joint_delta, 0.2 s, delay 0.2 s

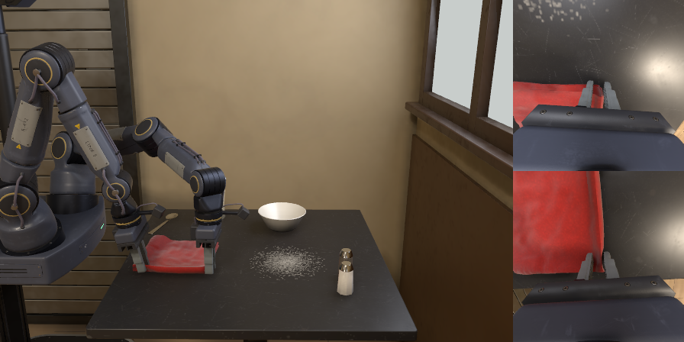R joints -23 27 -28 133 -13 12 14, 366 -198 761, 19 8 -98, -6 -99 -9, 20. L joints -29 87 32 35 -47 77 -131, 540 -206 759, 0 -5 -100, -6 -100 5, 20. Torso joints 412. Camera 687 -1366 1365, -2 96 -29, 100 2 -1

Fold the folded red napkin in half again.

R532426497492480566463500 L453515504436511540502500
